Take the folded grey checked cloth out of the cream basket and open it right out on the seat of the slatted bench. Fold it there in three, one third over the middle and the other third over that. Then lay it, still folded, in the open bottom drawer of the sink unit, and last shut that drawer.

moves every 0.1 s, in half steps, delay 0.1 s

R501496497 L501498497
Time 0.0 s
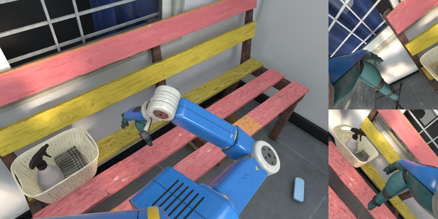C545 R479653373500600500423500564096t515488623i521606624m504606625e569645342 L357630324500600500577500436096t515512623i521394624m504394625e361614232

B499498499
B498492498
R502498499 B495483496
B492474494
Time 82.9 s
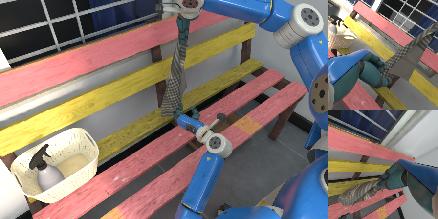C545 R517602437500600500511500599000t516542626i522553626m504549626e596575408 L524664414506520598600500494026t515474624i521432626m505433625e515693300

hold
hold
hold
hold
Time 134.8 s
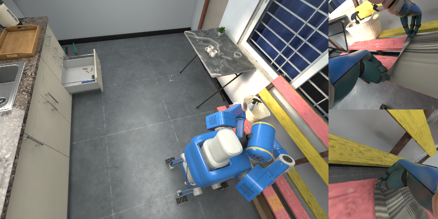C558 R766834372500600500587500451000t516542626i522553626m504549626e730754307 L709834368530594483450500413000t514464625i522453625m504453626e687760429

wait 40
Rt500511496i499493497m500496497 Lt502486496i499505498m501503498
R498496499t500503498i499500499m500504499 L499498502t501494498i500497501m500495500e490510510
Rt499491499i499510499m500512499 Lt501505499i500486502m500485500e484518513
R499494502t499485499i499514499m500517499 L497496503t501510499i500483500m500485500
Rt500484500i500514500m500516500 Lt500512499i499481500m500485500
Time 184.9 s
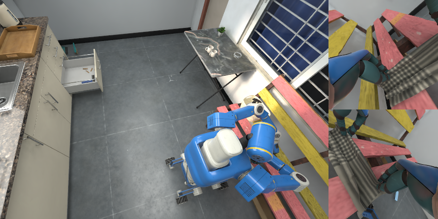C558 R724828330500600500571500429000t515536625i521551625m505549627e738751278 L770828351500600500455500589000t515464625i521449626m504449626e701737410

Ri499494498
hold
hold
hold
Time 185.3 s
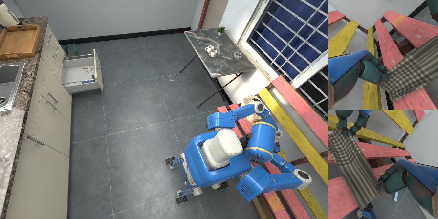C558 R724824331500600500572500430000t515537625i521551626m504549626e738747281 L770824352500600500454500589000t515464625i521449626m504449626e701734412

hold
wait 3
Le502492491
Le505480481
Le506476477
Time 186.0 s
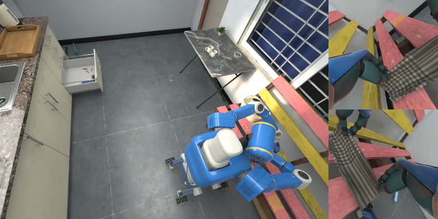C558 R724824331500600500572500430000t515536625i521551626m504549626e738747281 L770824352500600500454500589000t515464625i521449626m504449626e701733411

Le507480475
Le507480472
Le506478471
Le506480471
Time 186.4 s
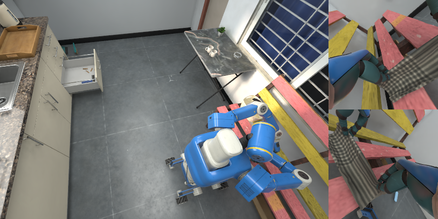C558 R724824331499600500572500430000t515536625i521551626m504549626e738747281 L770825352500600500454500589000t515464625i521449626m504449626e702728406

Le504482473
R499494502500498500500 L497494503e506484474
R497472510501494498500e500464516 L494474513e496468489
R494446521501490498500 L491450526500498500500
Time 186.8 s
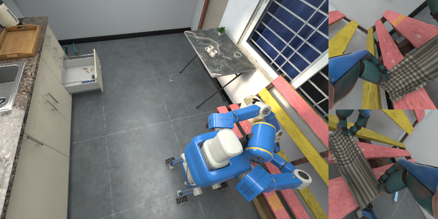C558 R724824331499600500572500431000t515536625i521551626m504549626e738747281 L770824353500600500454500589000t515464625i521449626m504449626e703724401

R496434520498486499500e497410526 L488436537500494500500
R501438514498480499500e496412512 L486438540500488500500
R509446505500472500500e494432488 L484446541500478500500
R515454497500466500500 L483452543502470501500
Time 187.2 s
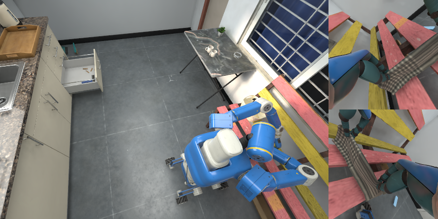C558 R724813335501600500579499438000t515536625i521551626m504548626e738731285 L768814359500600500451500587000t515464625i521449626m504449626e699713404

R522458492500464500500 L482458542502464501500
R524460489500464500500 L481460539500464500500
R527464489500464500500 L481464536500464500500
R532466490500464500500 L482468532500464500500
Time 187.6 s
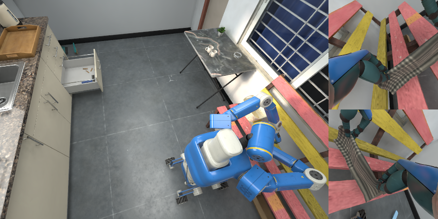C558 R727805334500600500590500457000t515536625i521551626m504548626e737722276 L764806367500600500434500575000t514464625i521449626m504449626e692701408

R534468489500464500500 L480472528502464501500
R534468489500462500500 L480472528502464501500
R536470491500462500500 L479470526500464500500
R538470492501464498500 L478472524501464498500
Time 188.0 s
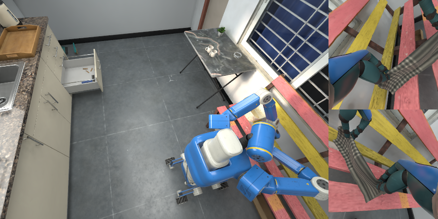C558 R734799332500600500598500482000t516536625i521551626m504548626e735717263 L760800373500600500417500555000t514464625i521449626m504449626e686692408

R533476494501470498500 L483476517501470498500
R527482496500478500500 L487484510500478500500e488482493
R523486498500482500500 L488488508502482501500e490490502
R523486500500482500500 L487488510502482501500e489490504
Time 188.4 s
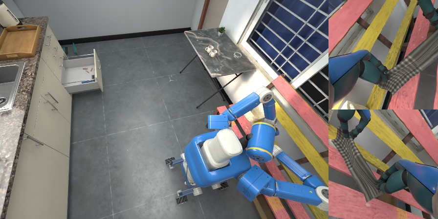C558 R741794331501600500600499506000t516536625i521551626m504548626e731714252 L757795377501600500406501534000t514464625i521449626m504449626e682685406

R530484498500474500500 L484484510500476500500
R538480497500468500500 L480480509500468500500
R544478500500464500500 L478478508500464500500e482490516
R544480503501464498500 L478478505500462500500e483498525
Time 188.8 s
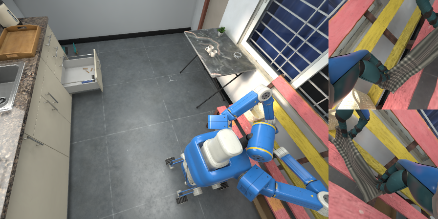C558 R747791331500600500597500522000t516537625i521551626m504548626e729713245 L754793380500600500402500519000t514464625i521449626m504449626e678683408

R547482505501462498500 L477482507500462500500e487504528
R545484505500464500500 L476484504500464500500e490506522
R530488504500476500500 L477486502500464500500e495506519
L479488501500466500500e499508514
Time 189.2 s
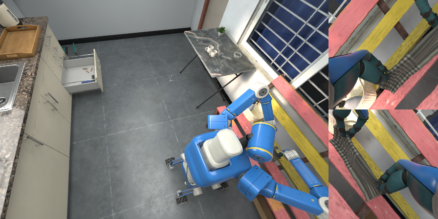C558 R758787332500600500587500550000t516537625i521551626m504548626e726713240 L749788381500600500401500489000t514464625i521449626m504449626e675683413

L484490500500478500500e501506508
hold
hold
L500498500500500500500
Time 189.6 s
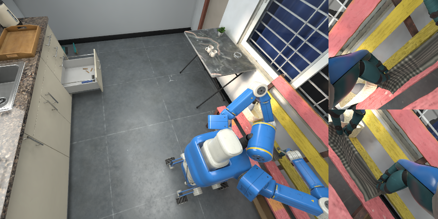C558 R760787332500600500585500553000t516537625i521551626m504548626e726713240 L746787381500600500404500472000t514464625i521449626m504449626e674684415

hold
hold
hold
hold
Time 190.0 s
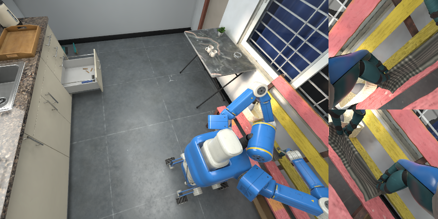C558 R760787332500600500585500553000t516537625i521551626m504548626e726713240 L746787381500600500404500472000t514464625i521449626m504449626e674684415

hold
hold
hold
hold
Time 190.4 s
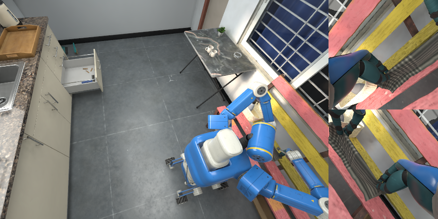C558 R760787332500600500585500553000t516537625i521551626m504548626e726713240 L746787381500600500404500472000t514464625i521449626m504449626e674684415

hold
B499502502
B497507507
R499496502 B493516516
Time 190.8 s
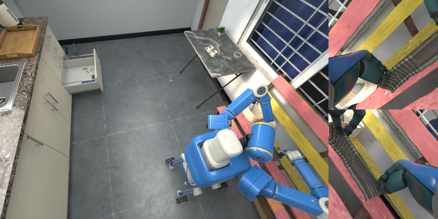C558 R760787332500600500585500553000t516537625i521551626m504548626e726713240 L746787381500600500404500472000t514464625i521449626m504449626e674684416

B489525525
B485534534
B482542542
B478548549
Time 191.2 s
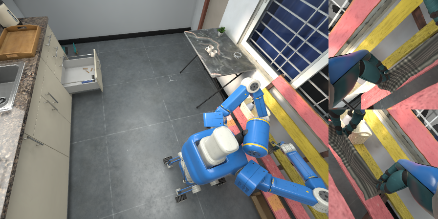C558 R752787350500600500581500559000t516537625i521551626m504548626e724713256 L735787397500600500406500466000t514464625i521449626m504449626e660684427

B475553555
B472558561
B471561564
B470563566
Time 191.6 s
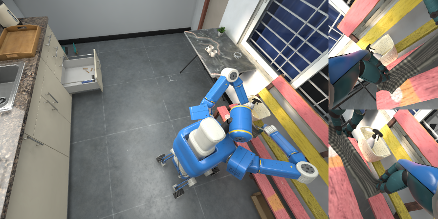C558 R733787383500600500572500570000t516537625i521551626m504548626e717713291 L709787428500600500412500453000t514464625i521449626m504449626e626684450

B469564566
B469563566
B471561564
B472558561
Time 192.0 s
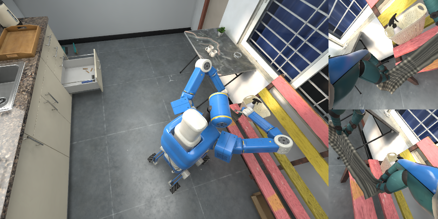C558 R693787429500600500555500583000t516537625i521551626m504548626e700713331 L660787468500600500424500435000t514464625i521449626m504449626e580684470

B474554556
B477548550
B481542544
B485534536
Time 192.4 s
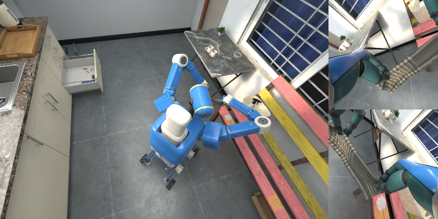C558 R660787456501600500542500591000t516537625i521551626m504548626e679713362 L622787489500600500434500425000t514464625i521449626m504449626e538684479

B488527527
B492518518
R504498495502500501500 B497508509
R504498495 B502502504
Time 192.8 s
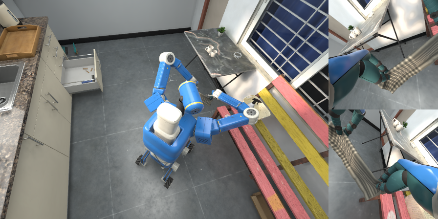C558 R635787470501600500533500595000t516537625i521551626m504548626e667713376 L594787500501600500442500418000t514464625i521449626m504449626e517684481

B507502506
B513504512
B518507519
B524510525
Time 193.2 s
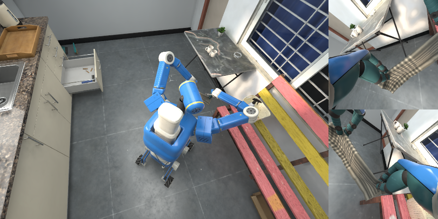C558 R634787474500600501531499595000t516537625i521551626m504548626e667713382 L593787503500600500444500417000t514464625i521449626m504449626e515684484

B530512530
B535513536
B540515542
B544518546
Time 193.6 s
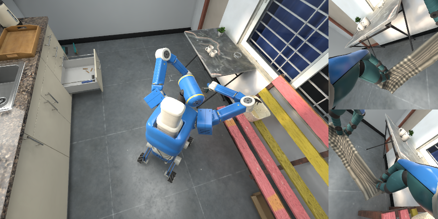C558 R628787492500600501523499597000t516537625i521551626m504548626e669713407 L585787518500600500451500413000t514464625i521449626m504449626e508684494

B548520551
R496498502 B552522555
B556524559
B559525563
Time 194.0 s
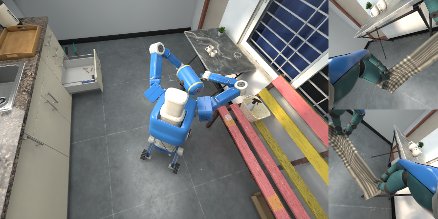C558 R612787530500600500507500600000t517537625i521551626m504548626e666713448 L565787548500600500465500406000t514464625i521449626m504449626e494684510

B561526566
B564528568
B566529570
B568530573
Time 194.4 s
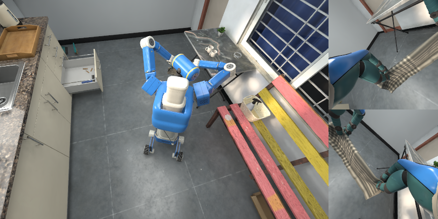C558 R586787570500600500488500599000t517537625i521551626m504548626e654713500 L536787578500600500484500401000t514464625i521449626m504449626e473684528

B568530573
B569531574
B569531574
B568530574
